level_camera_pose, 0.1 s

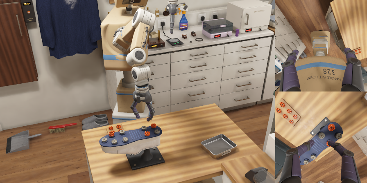R -10 841 1223, 0 100 0, 88 0 -48, 38, tips 0 -28 146, 0 27 147. L 186 612 1838, 0 100 0, -14 0 -99, 126, tips 0 75 146, 0 -74 147. Base. Camera 1880, -2 50 87, 100 4 0
R498710556500600500588500452038t500500500i500500500 L546653710500600500486500401126t500500500i500500500 B500500500

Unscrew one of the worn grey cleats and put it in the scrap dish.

R498714556500600500588500452038 L546653709500600500486500401126
